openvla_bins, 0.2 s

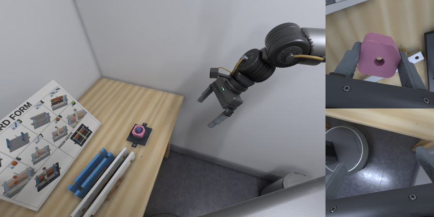R 159 10 558, -50 62 61, -14 -75 65, 110. L -502 351 435, 0 66 75, 66 56 -49, 56. Base. Head -14 49. Camera 681, 0 -66 -75

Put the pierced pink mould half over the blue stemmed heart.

128 128 128 128 128 128 255 147 112 144 129 124 123 106 128 128 128 128 128
